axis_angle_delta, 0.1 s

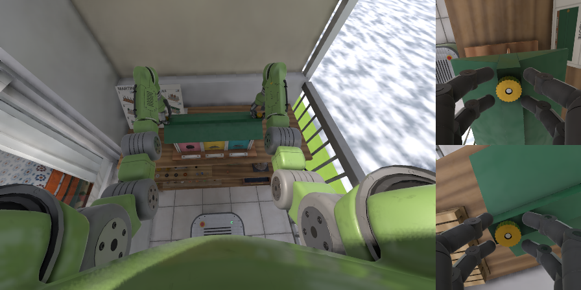R 649 -266 266, 0 0 -100, 35 94 0, 32, tips 19 -24 147, 18 24 147, -18 23 147, -18 -24 146. L 647 259 268, 0 0 -100, 99 -12 0, 32, tips 19 24 146, 18 -24 146, -18 -24 146, -18 24 147. Base. Camera 103 -3 890, 50 -3 -87, -5 -100 0

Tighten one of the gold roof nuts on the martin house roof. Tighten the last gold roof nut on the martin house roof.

right position: 0.1 0.0 0.0; rotation: 0.00 -0.01 1.00 26.2; gripper: 3.3; thumb: 0.0 0.0 0.0; index: 0.0 -0.1 0.0; middle: 0.0 0.0 0.0; ring: 0.0 0.1 0.0
left position: 0.0 0.0 0.0; rotation: 0.00 0.00 1.00 26.7; gripper: 3.2; thumb: 0.0 0.0 0.0; index: 0.0 0.0 0.0; middle: 0.0 0.0 0.0; ring: 0.0 0.0 0.0
base: 0.0 0.0 0.0
